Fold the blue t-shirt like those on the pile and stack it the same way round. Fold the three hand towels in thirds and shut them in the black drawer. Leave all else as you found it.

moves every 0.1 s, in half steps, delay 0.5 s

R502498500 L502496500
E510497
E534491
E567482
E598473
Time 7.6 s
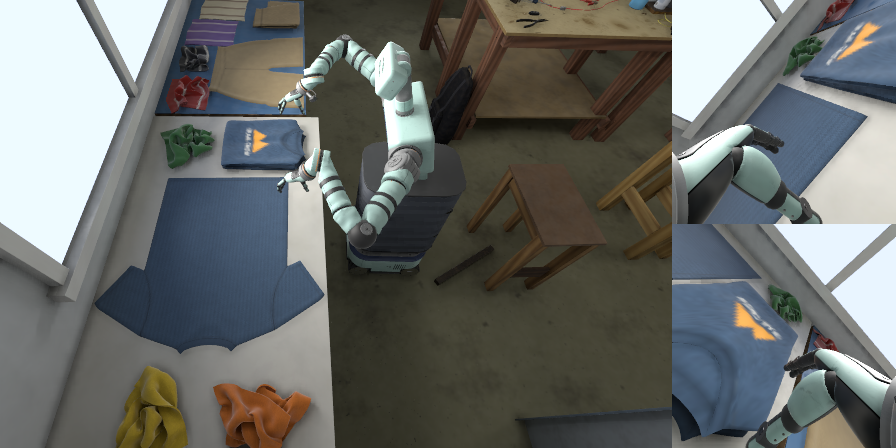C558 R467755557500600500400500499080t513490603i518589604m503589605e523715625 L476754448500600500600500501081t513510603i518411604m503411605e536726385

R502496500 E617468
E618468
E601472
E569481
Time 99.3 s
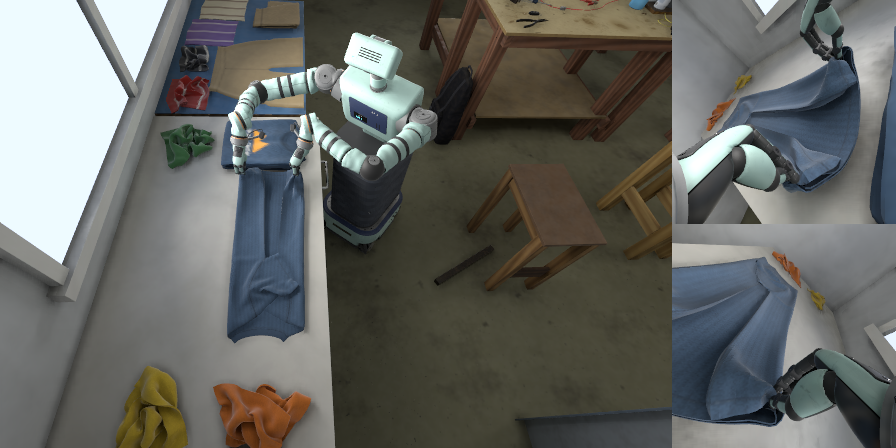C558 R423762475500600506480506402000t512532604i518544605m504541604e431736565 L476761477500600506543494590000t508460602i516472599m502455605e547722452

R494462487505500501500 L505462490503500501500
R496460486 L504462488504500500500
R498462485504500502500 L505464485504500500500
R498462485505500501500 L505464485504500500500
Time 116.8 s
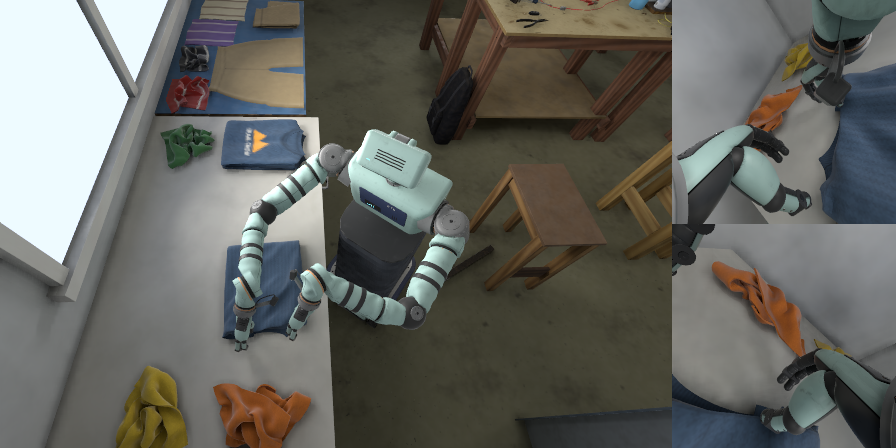C558 R448774315500600498475498403036t513515604i518563605m503564605e454740412 L488758323499600508543493590050t513492605i518429605m503429605e569733326

R494472501
R501488502
hold
hold
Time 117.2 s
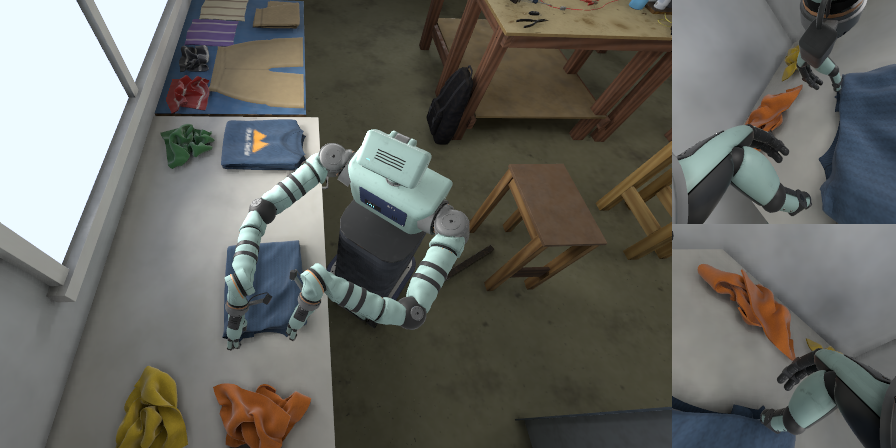C558 R444766315500600500474500404036t513515604i518563605m503564605e454734410 L488758323499600508543493590050t513492605i518429605m503429605e569733326

R497498511498494501500t500497500i500503500m500503500 L501500509497494499500t500503500i500497500m500497500
R494498517498488501500t500491500i500509500m500509500 L499502514497488499500t500508500i500492500m500492500
R492500521500486500500t500486500i500514500m500514500 L495504519497486499500t500513500i500487500m500487500
R493504523500484500500t500483500i500517500m500516500 L494506517495484499500t500511500
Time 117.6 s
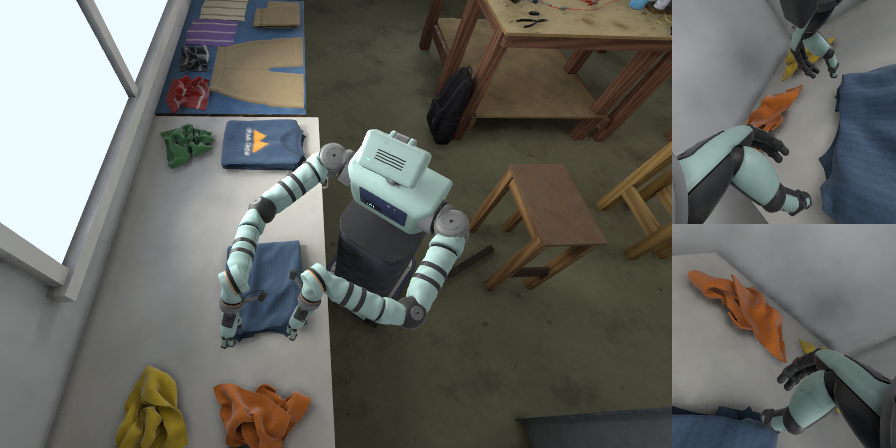C558 R442762315501600500473501404036t513515604i518563605m503564605e455732409 L488758323499600508543493590050t513492605i518429605m503429605e569733326

R492508521500482500500t500487500i500510500m500512500 L496512516495482499500
R492512521500480500500i500507500 L499514517497482499500
R492514519500480500500i500503500 L498516515496480500500
R495514515501480502500 L498520513495480499500
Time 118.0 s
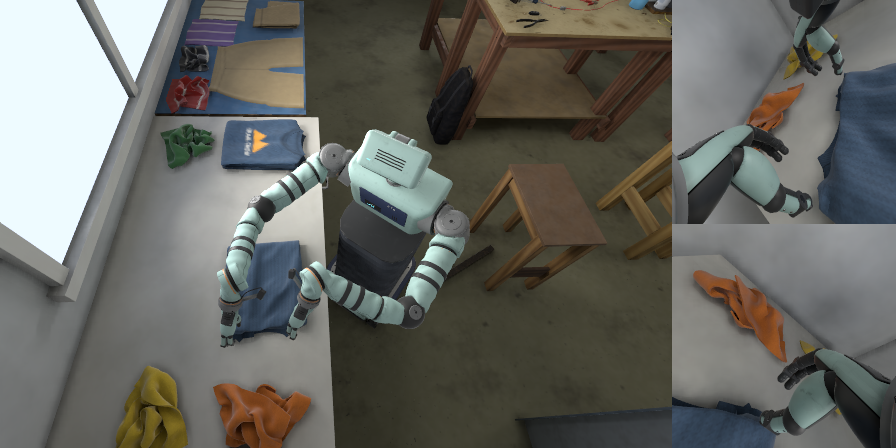C558 R441762316500600500477500403043t513512604i518567605m503567605e453733411 L487759324499600506538494592057t513495605i518426605m503426605e568733327

R498516513501482502500 L500522512496484498500
R499518510500486500500 L501524509497490499500
R500524507500488500500 L502528508500492500500
R501528506500490500500 L503530505
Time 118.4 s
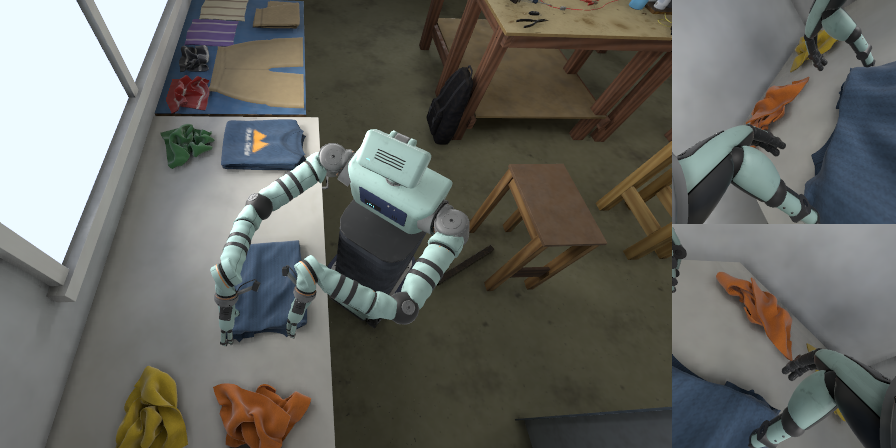C558 R438764321500600500491500400076t513495604i518583605m503584605e451735415 L486762327500600503526497597078t513506605i518415605m503416605e564732330

R501528506500492500500 L502530503500498500500
R500526504500492500500 L504528502498498501500
R502514503 L504516502
hold
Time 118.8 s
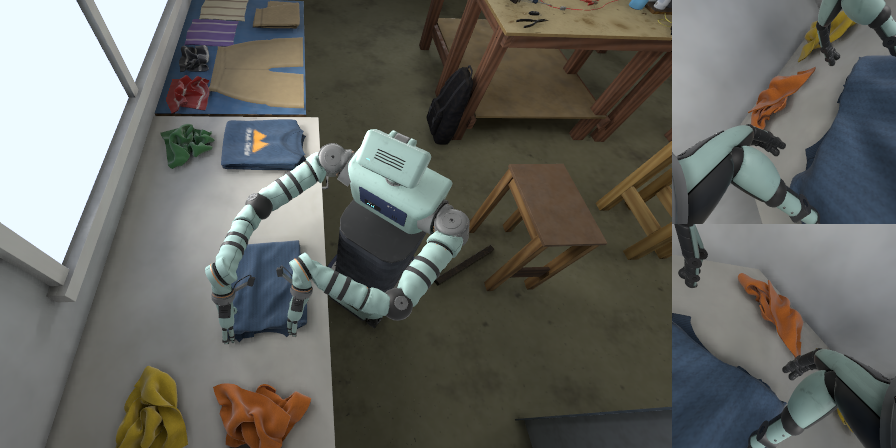C558 R437769323499600500504500400078t513494604i518585605m503584605e450738417 L485768329500600500514500599078t513506605i518415605m503416605e560733333

hold
hold
R503500501 L503500501
R503504501 L503502501
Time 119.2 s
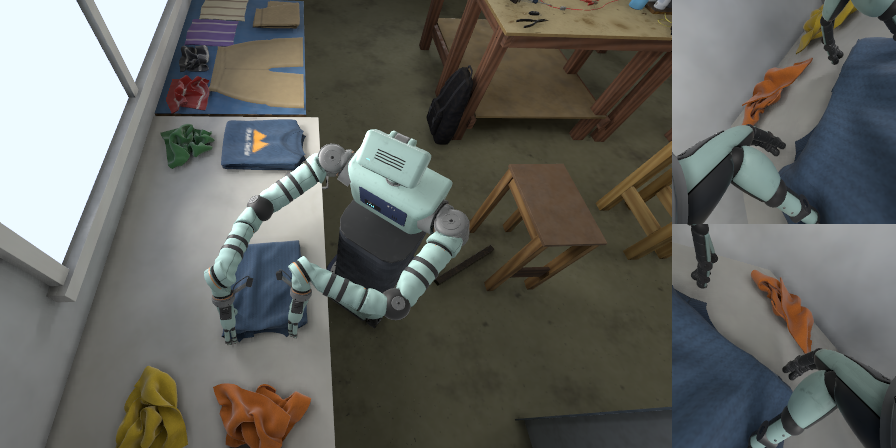C558 R436776324500600500512500401078t513494604i518585605m503584605e451742417 L485776330500600500511500599078t513506605i518415605m503416605e560738334

R503506501 L504504502
R504506502
R504506502 L504502502
R501506502 L503504501
